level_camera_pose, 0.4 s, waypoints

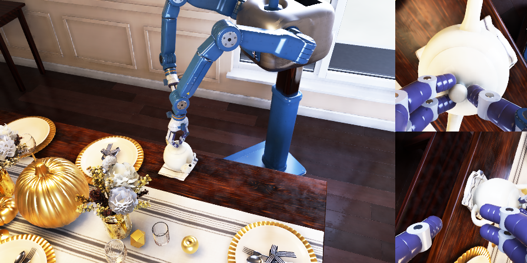R -125 1054 1350, 20 70 -69, 17 -72 -67, 38, tips 0 -28 145, 12 27 146, -12 27 146. L -113 1072 1082, -9 100 -5, 81 10 58, 9, tips 0 13 144, 12 -13 146, -12 -12 146. Camera 1220, -1 68 73, 100 2 0
R469763588520570431517428433038t500500500i500500500m500500500 L472768520491600495581510558009t500500500i500500500m500500500

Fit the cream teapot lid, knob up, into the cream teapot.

R469763587520570431517428433038 L472768520491600495581510558022t500509500i500492500m500491500
